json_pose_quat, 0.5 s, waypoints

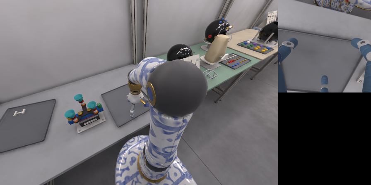R 360 -67 99, 3 0 -100, 31 95 1, 123, tips 0 -70 147, 60 35 147, -60 35 147. Base. Head -30 47. Camera 9 111 657, 59 -34 -73, -50 -87 0
{"arm": {"position": [0.360, -0.067, 0.099], "rotation": [0.012, 0.155, 0.988, 0.004], "gripper": 0.123, "thumb": [0.000, -0.070, 0.147], "index": [0.060, 0.035, 0.147], "middle": [-0.060, 0.035, 0.147]}, "base": [0.000, 0.000, 0.000], "head": [-0.524, 0.819]}

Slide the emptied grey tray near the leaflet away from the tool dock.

{"arm": {"position": [0.355, -0.076, 0.029], "rotation": [0.017, 0.260, 0.966, 0.003], "gripper": 0.142, "thumb": [0.000, -0.082, 0.147], "index": [0.071, 0.041, 0.147], "middle": [-0.070, 0.041, 0.147]}}
